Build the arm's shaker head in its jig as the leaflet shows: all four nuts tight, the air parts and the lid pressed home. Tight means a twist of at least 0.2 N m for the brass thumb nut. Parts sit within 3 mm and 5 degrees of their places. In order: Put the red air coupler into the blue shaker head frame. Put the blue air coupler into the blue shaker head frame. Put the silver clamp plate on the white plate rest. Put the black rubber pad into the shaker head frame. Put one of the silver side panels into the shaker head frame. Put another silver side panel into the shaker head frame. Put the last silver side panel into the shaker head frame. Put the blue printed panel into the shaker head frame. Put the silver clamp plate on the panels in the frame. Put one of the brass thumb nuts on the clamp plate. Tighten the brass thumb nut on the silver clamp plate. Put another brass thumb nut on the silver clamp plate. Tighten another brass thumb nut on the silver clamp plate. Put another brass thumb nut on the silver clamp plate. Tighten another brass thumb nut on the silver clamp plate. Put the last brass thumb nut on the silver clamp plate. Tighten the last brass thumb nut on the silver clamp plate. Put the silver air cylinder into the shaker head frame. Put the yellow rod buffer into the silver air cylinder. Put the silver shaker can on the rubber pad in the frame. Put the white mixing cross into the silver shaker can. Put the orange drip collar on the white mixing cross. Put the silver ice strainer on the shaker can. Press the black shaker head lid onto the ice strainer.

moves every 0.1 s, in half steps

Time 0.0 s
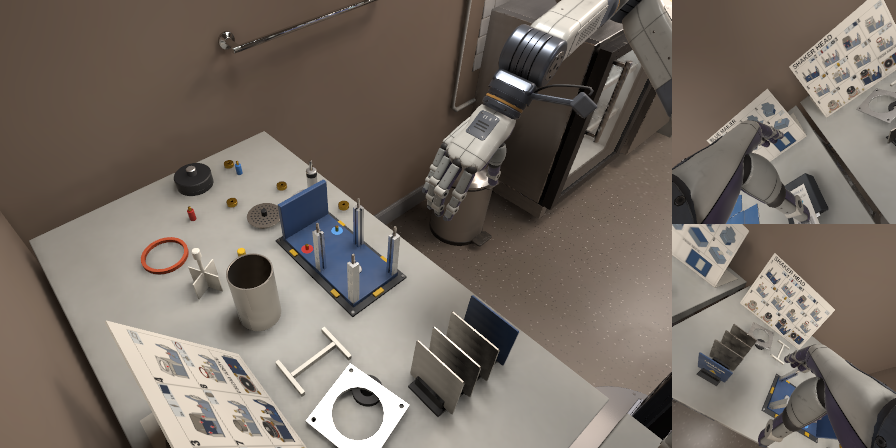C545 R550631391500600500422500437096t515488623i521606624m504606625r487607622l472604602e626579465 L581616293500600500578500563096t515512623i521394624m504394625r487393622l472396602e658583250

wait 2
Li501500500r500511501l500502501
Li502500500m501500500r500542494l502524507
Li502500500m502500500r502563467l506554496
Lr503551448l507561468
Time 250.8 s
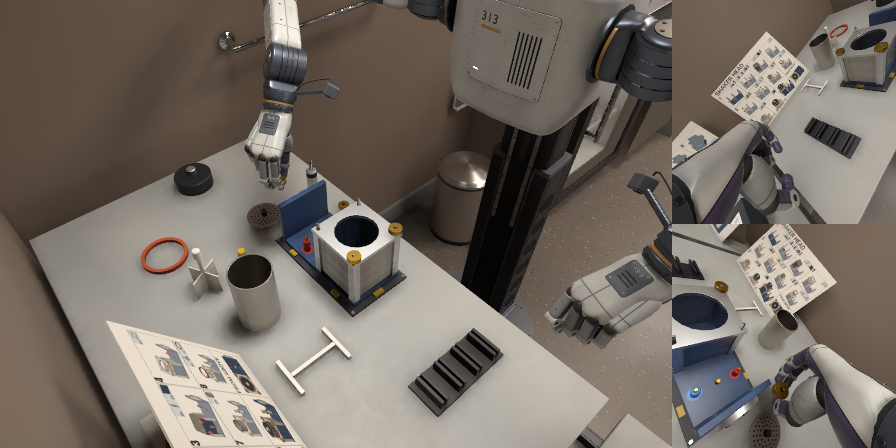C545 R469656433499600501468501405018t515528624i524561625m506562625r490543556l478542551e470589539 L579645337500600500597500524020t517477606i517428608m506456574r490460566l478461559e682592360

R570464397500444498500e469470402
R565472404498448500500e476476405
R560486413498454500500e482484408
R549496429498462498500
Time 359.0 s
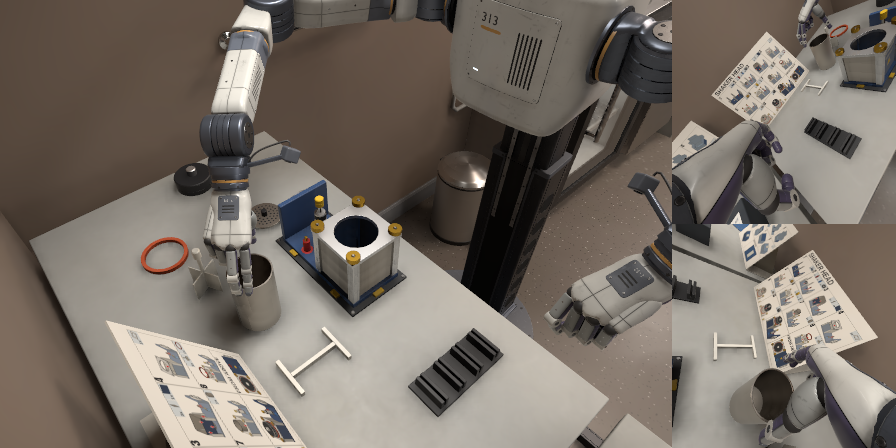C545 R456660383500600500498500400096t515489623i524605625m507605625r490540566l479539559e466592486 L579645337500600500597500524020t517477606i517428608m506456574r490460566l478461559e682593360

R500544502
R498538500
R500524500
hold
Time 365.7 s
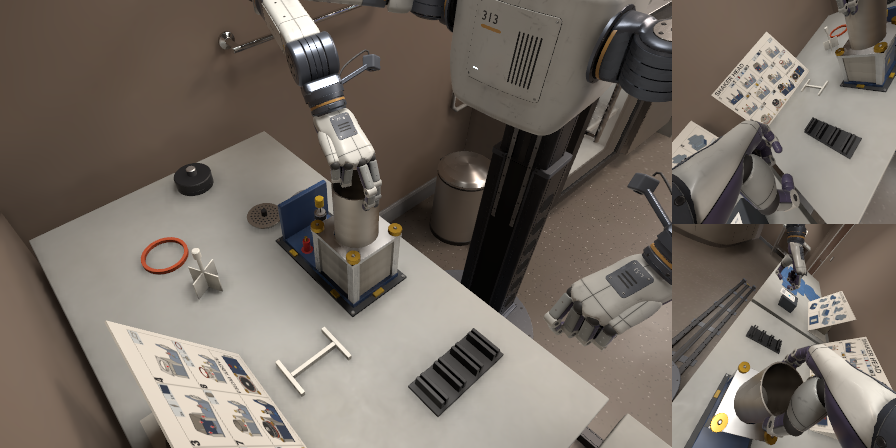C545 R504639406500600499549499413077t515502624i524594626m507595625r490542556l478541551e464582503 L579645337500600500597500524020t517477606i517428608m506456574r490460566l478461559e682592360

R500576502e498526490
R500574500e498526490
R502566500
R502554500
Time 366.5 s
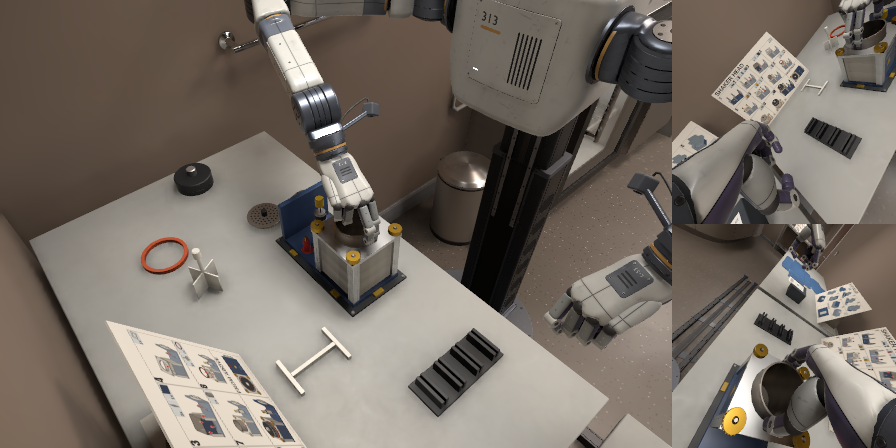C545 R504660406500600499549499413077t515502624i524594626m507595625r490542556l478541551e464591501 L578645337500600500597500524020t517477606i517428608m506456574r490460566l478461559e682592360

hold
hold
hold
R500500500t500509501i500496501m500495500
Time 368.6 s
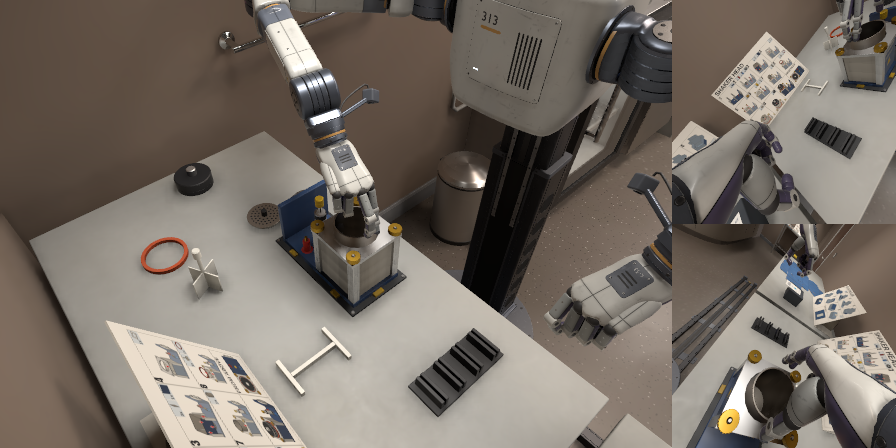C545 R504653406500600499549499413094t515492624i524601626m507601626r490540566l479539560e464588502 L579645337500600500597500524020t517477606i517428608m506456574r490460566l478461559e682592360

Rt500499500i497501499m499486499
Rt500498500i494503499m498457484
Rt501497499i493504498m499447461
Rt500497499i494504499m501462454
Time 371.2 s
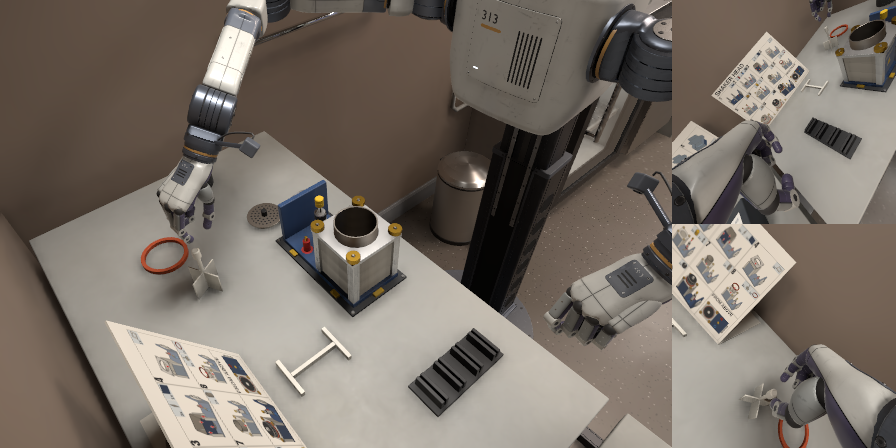C545 R430659402499600498439497421017t515525624i515569625m507544574r490540566l479539559e464588501 L578645337500600500597500524020t517477606i517428608m506456574r490460566l478461559e682592360

R469536497500514502500m500500501l500500501
R487530498498506502500
R496520501
R498510500
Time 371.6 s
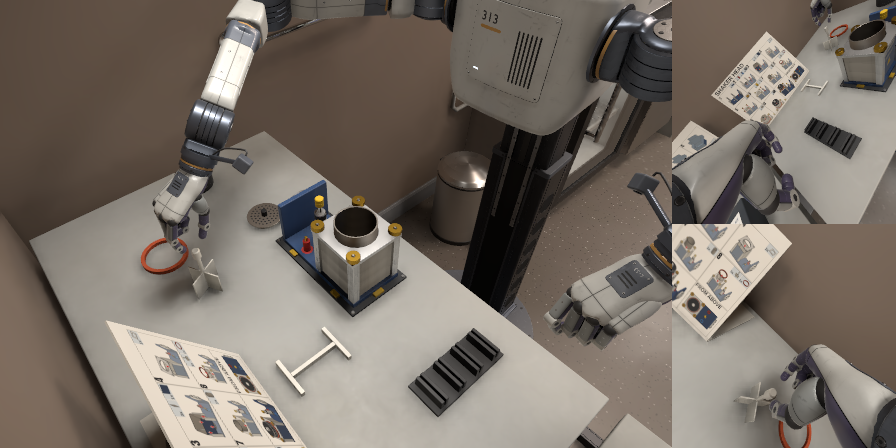C545 R427664402498600497435496424019t515523624i515570625m506544574r490540567l479539560e464591498 L579645337500600500597500524020t517477606i517428608m506456574r490460566l478461559e682592360

hold
hold
hold
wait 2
R502514500502502500500
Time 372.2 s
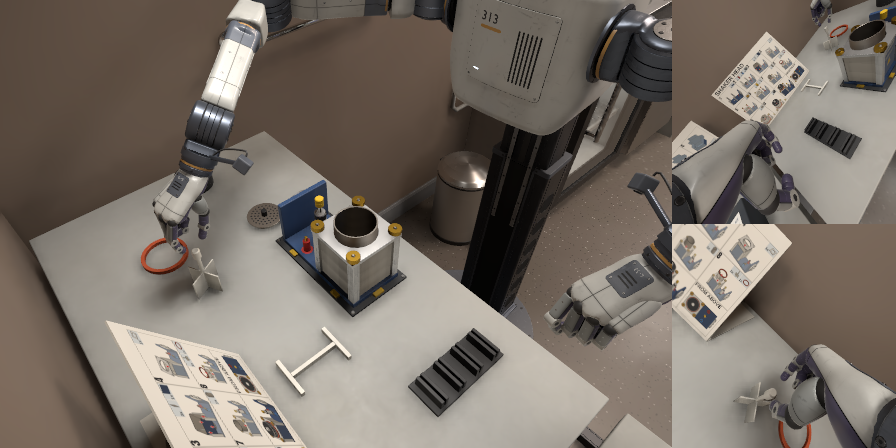C545 R427664401497600497435496424019t515523624i515570625m506544574r490540567l478539560e464592498 L579645337500600500597500524020t517477606i517428608m506456574r490460566l478461559e682592360

R502528498
R502536498
R500530498
R500518500
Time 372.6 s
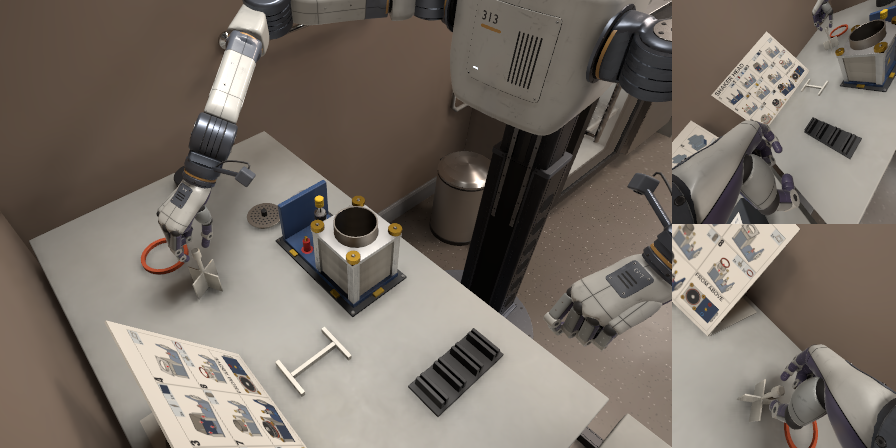C545 R427671401498600498434497425019t515523624i515571625m506544574r490540567l478539560e464595496 L579645337500600500597500524020t517477606i517428608m506456574r490460566l478461559e682592360

hold
hold
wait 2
Rt500505500i499497500
hold
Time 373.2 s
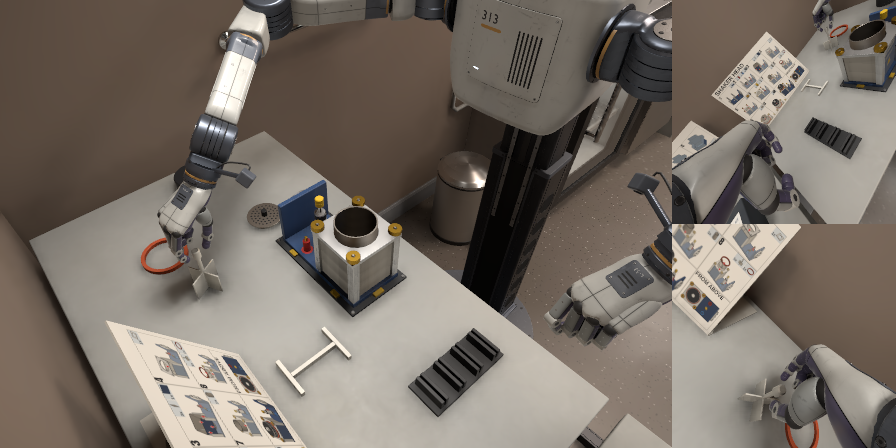C545 R427671401498600498434497425018t515524624i515570625m506544574r490540567l478539560e464595496 L579645337500600500597500524020t517477606i517428608m506456574r490460566l478461559e682592360

Ri500496500
Rt500504500i500496500
Ri500496500
Rt500503500i500496500
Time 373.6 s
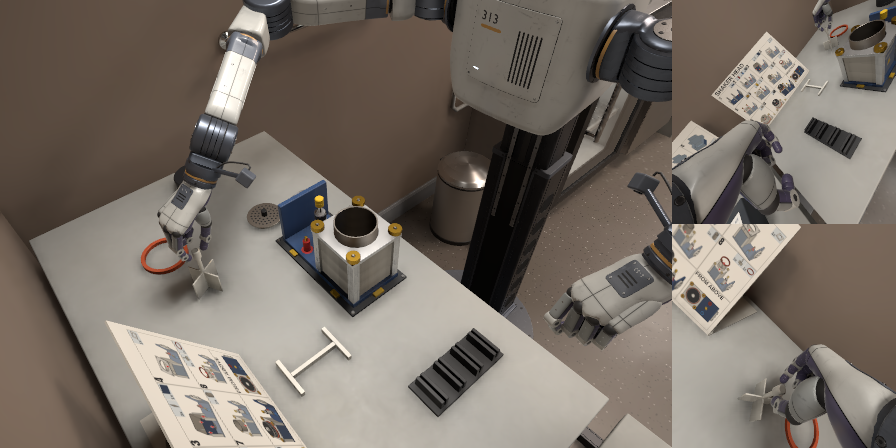C545 R427671401498600498434497425011t515529624i515566625m506543574r490540567l478539560e464595496 L579645337500600500597500524020t517477606i517428608m506456574r490460566l478461559e682592360

Rt500503500i500496500
Rt500503500i500496500
Rt500504500i501496500
Rt500504500i501495500
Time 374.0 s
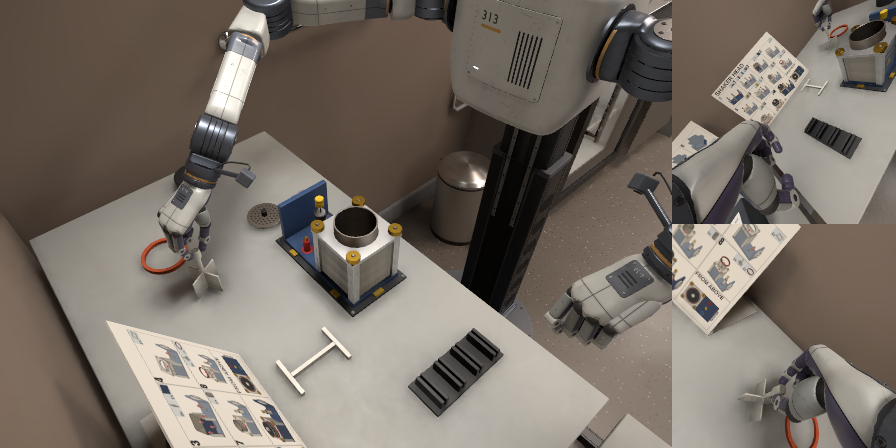C545 R427671401498600498434497425005t515533624i515562626m506543574r490540567l478539560e464595496 L579645337500600500597500524020t517477606i517428608m506456574r490460566l478461559e682592360

Rt500501499i500498499r500500499
Rt500505498i500494498m500500498r500500498l500500498
Rt501510497i501490497m500500497r500500497l501500497
Rt501511497i502490497r500500497
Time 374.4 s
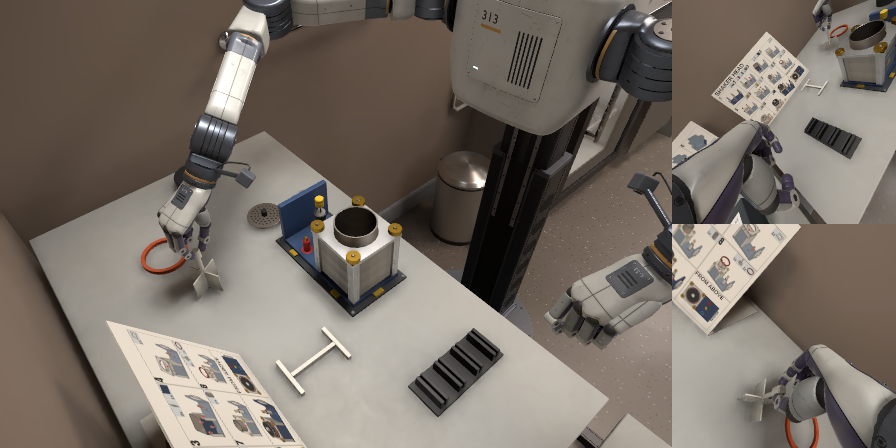C545 R427671401498600498434497425003t515533624i516560625m506544572r490540564l479539558e464595496 L579645337500600500597500524020t517477606i517428608m506456574r490460566l478461559e682592360

R500494500t501511497m500500497r500500497l501501497
R500482500t501511497i502490497m500500497r500500497
R500470500m500500497r500500497l501500498e499482506
R500468500m500500497r500500497l500500498e499480506
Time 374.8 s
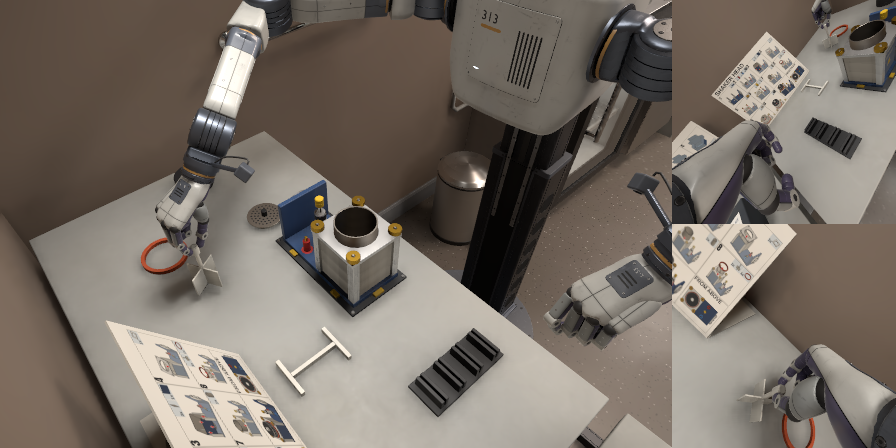C545 R427667401498600498434497425003t515534624i516560625m506544569r490540561l479540555e464593497 L579645337500600500597500524020t517477606i517428608m506456574r490460566l478461559e682592360

R502476500e500484502
R500488500i501489496m500500497r500501497l500500498
R500496500
Rm500500497l500501498
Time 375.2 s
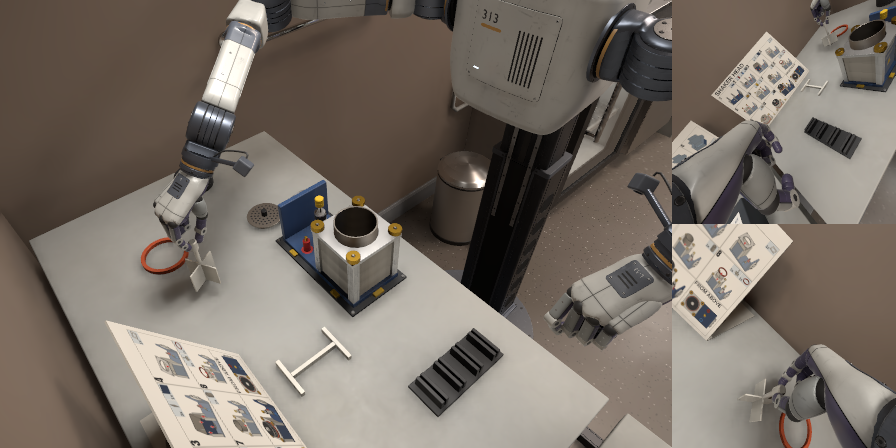C545 R427665401498600498434497425003t515534624i516559625m506544566r490541558l479540553e464591497 L579645337500600500597500524020t517477606i517428608m506456574r490460566l478461559e682592360

R500500500
Rt502511497m500501498r499501499
hold
R500498500i502490497m500501499r500501499l500501499
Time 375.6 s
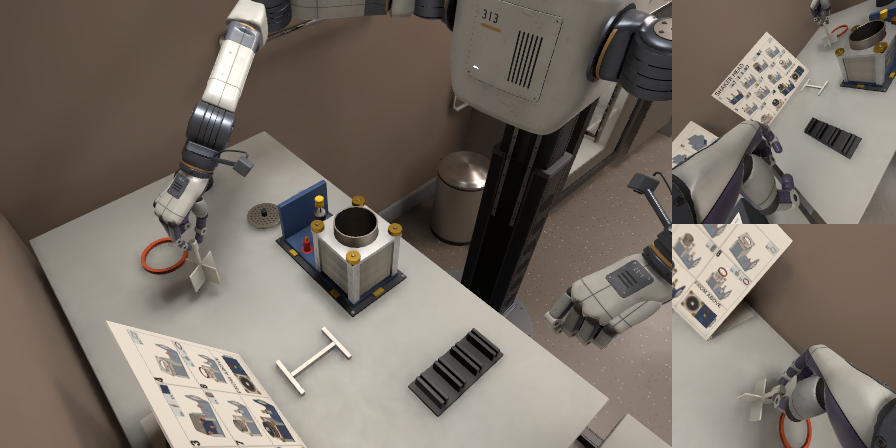C545 R427665401498600498434497425004t516534624i516559625m507545564r490541557l478541552e464591497 L579645337500600500597500524020t517477606i517428608m506456574r490460566l478461559e682592360

R502486500
R506470499500498500500
R516450501498494500500r499502499
R529438503500488500500
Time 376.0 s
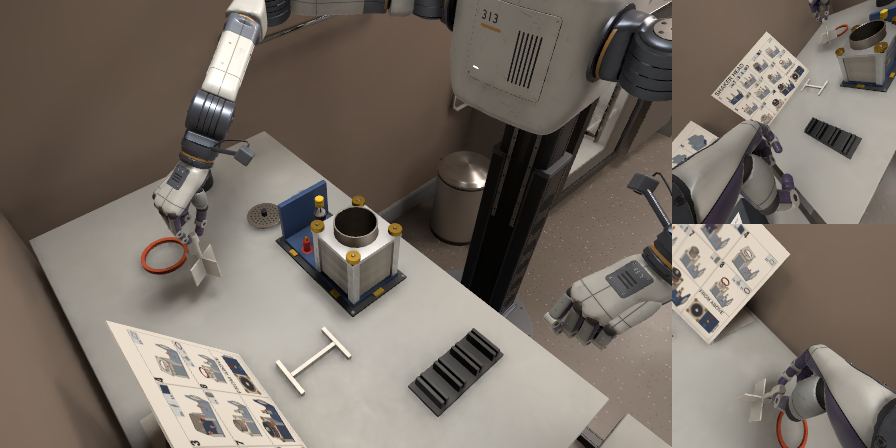C545 R429658401498600497436496423004t516534624i516560625m507545563r490543556l478542551e464589499 L578645337500600500597500524020t517477606i517428608m506456574r490460566l478461559e682592360

R549424504500480500500
R567420503500474500500e503456530
R586420504500466500500
R602428505502460498500
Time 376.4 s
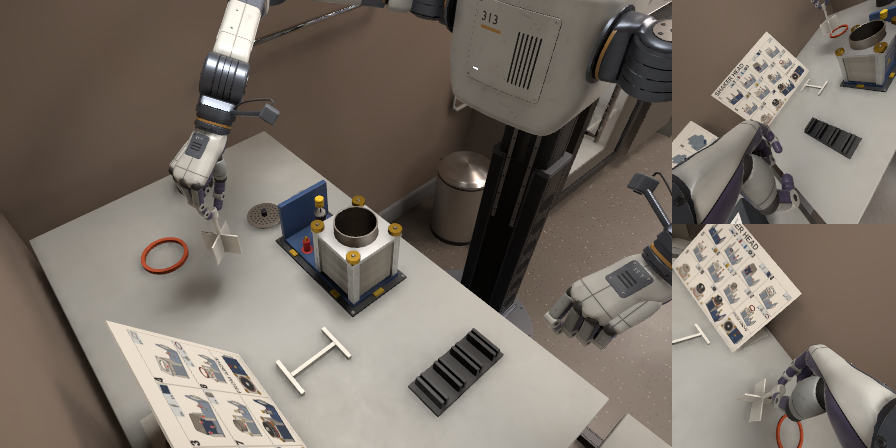C545 R443642402498600497453496412004t516534624i516560625m507545563r489543556l478542551e464582505 L579645337500600500597500524020t517477606i517428608m506456574r490460566l478461559e682592360

R617438506502454498500
R621448508500452498500
R623452507500452498500
R625454507500452498500e504480511
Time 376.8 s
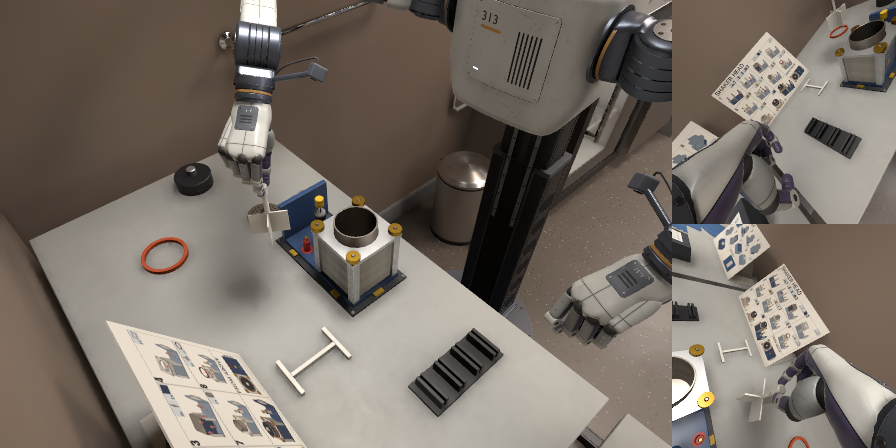C545 R468632404499600496483496401004t516534624i516560625m507545563r489543556l478542551e465578511 L579645337500600500597500524020t517477606i517428608m506456574r490460566l478461559e682592360

R627452505502450498500e504478499
R625456505502450498500e503480493
R616466504502452498500
R604480504500458498500
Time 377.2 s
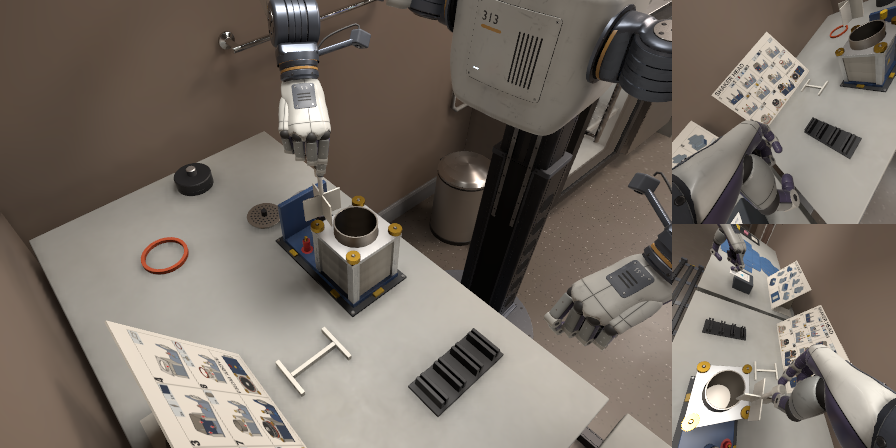C545 R492624405500600497517497401004t516534624i516560625m507545563r489543556l478542551e466574510 L579645337500600500597500524020t517477606i517428608m506456574r490460566l478461559e682592360

R586494505500466498500
R568504505500474498500
R545514502502482498500
R526520500502488500500
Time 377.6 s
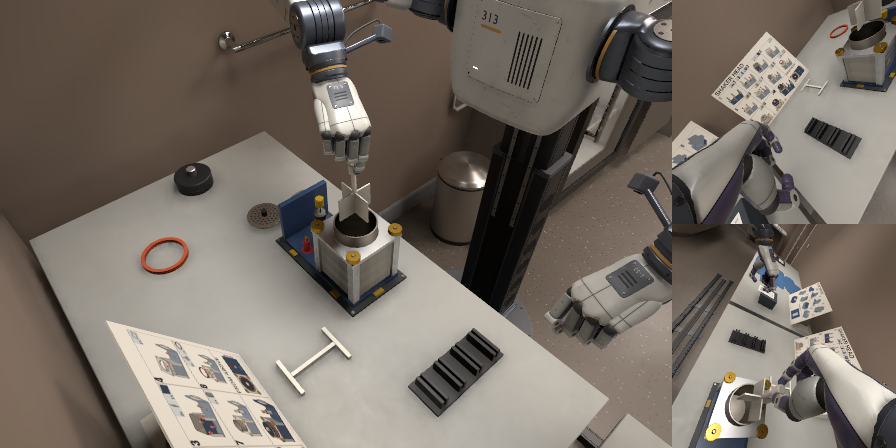C545 R504625406501600497533497406004t516534624i516560625m507545563r489543556l478542551e465575506 L579645337500600500597500524020t517477606i517428608m506456574r490460566l478461559e682592360

R512518500
R504512499
R500506500
R498504500
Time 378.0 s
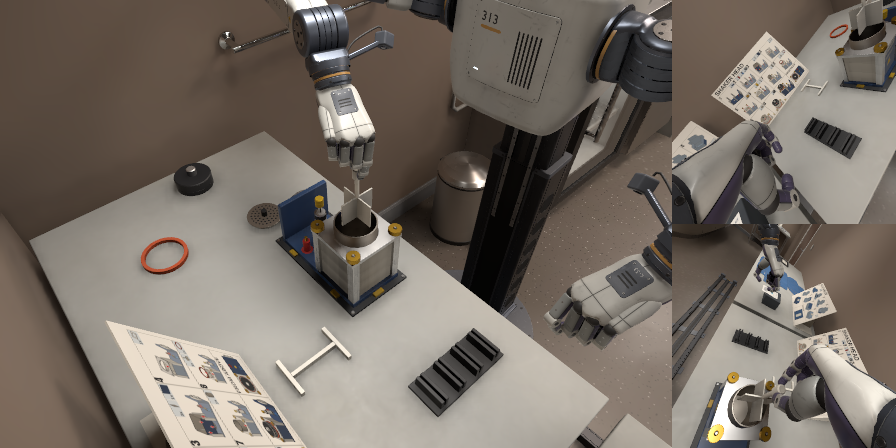C545 R505627405501600498534497406004t516534624i516560625m507545563r489543556l478542551e465576505 L579645337500600500597500524020t517477606i517428608m506456574r490460566l478461559e682592360

hold
hold
R500500500
hold
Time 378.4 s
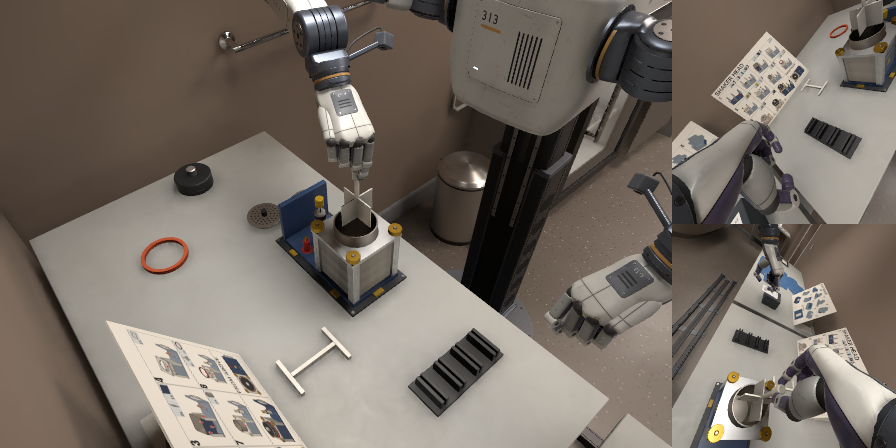C545 R505627405501600498534497406004t516534624i516560625m507545563r489543556l478542551e465576505 L579645337500600500597500524020t517477606i517428608m506456574r490460566l478461559e682592360

hold
hold
hold
R498508500498500500500
R498518502496498501500e499502508
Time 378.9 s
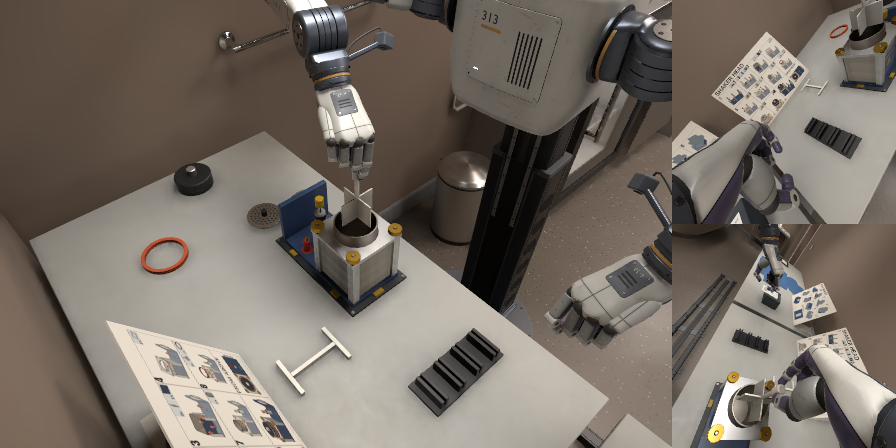C545 R505628405501600497534497406004t516534624i516560625m507545563r489543556l478542551e465576505 L579645337500600500597500524020t517477606i517428608m506456574r490460566l478461559e682592360

R498522502e499504506
R500522502
R500534500
R500548500
